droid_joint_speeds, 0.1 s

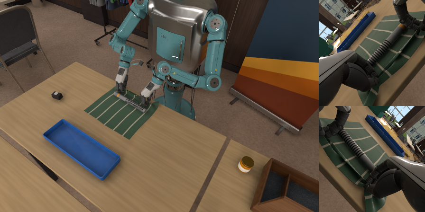R joints 40 25 -50 114 15 -87 46, 486 -94 857, 1 0 -100, 99 17 1, 0, tips 17 42 122, 21 57 124, 5 56 124. L joints 39 22 -48 113 14 -87 43, 488 84 856, 1 0 -100, -98 18 -1, 0, tips 16 -42 123, 21 -56 125, 5 -54 124. Torso joints 295. Base. Camera 1121 553 1691, -58 -35 -74, -56 83 4

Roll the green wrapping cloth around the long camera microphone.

[-0.11, 0.04, -0.03, 0.22, -0.08, -0.12, 0.08, 1.00, 0.000, 0.000, 0.000, 0.000, 0.000, 0.000, 0.000, 0.000, 0.000, -0.13, 0.06, -0.03, 0.23, -0.09, -0.10, 0.07, 1.00, 0.000, 0.000, 0.000, 0.000, 0.000, 0.000, 0.000, 0.000, 0.000, 0.000, 0.000, 0.000, 0.00]
